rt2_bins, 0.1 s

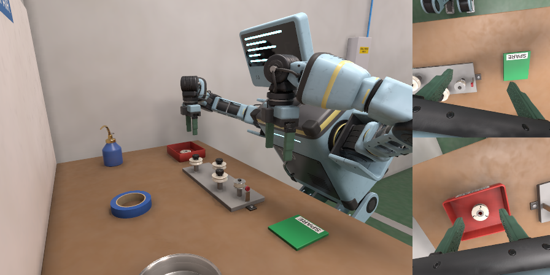R 458 -300 967, 0 0 -100, 0 100 0, 64. L 412 225 1017, 1 0 -100, 26 97 0, 100. Base. Camera 843 721 1223, -39 -88 -26, -91 41 -3

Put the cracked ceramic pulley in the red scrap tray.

0 121 131 132 128 128 128 69 128 128 128 128 128 128 24 128 128 128
